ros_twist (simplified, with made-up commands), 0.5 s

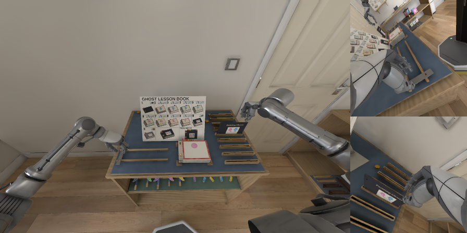R 576 -556 976, 0 0 -100, 98 -18 0, 18, tips 16 34 134, 25 68 135, 6 68 135, -12 69 131. L 575 223 856, 0 0 -100, 18 98 0, 29, tips 15 -28 134, 26 -73 135, 7 -73 135, -11 -43 71. Base. Head -12 41. Camera 137 -18 1464, 73 -15 -66, -20 -98 0

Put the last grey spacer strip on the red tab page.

right_twist: {linear: {x: 0.000, y: 0.000, z: 0.000}, angular: {x: 0.00, y: 0.00, z: 0.00}}
right_gripper: {position: 0.018}
right_thumb: {thumb_x: 0.000, thumb_y: 0.000, thumb_z: 0.000}
right_index: {index_x: 0.000, index_y: 0.000, index_z: 0.000}
right_middle: {middle_x: 0.000, middle_y: 0.000, middle_z: 0.000}
right_ring: {ring_x: 0.000, ring_y: 0.000, ring_z: 0.000}
left_twist: {linear: {x: -0.002, y: -0.002, z: -0.047}, angular: {x: 0.00, y: 0.00, z: -0.02}}
left_gripper: {position: 0.029}
left_thumb: {thumb_x: 0.000, thumb_y: 0.000, thumb_z: 0.000}
left_index: {index_x: 0.000, index_y: 0.000, index_z: 0.000}
left_middle: {middle_x: 0.000, middle_y: 0.000, middle_z: 0.000}
left_ring: {ring_x: 0.000, ring_y: 0.000, ring_z: 0.000}
cmd_vel: {linear: {x: 0.000, y: 0.000}, angular: {z: 0.000}}
head: {pan: 0.00, tilt: 0.00}
